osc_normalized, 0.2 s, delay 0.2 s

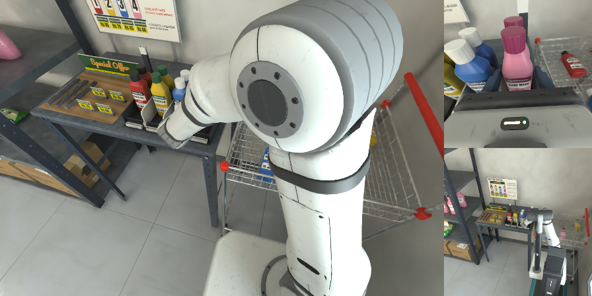R 489 363 975, 93 0 -36, 0 -100 0, 71. Base. Camera -4 170 1413, 59 16 -79, 27 -96 0

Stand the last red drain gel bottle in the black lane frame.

[-0.155, -0.015, 0.064, -0.002, 0.016, 0.001, -0.28, 0.000, 0.000, 0.000]
